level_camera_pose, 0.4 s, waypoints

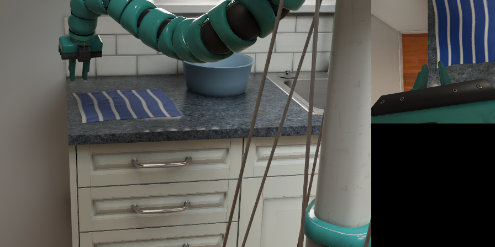R -292 453 1701, -15 93 34, 92 0 39, 25. Camera 591, 1 33 94, 100 -3 0
R427613675485593534592500539025

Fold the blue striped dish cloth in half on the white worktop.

R427634675485593535592500539025
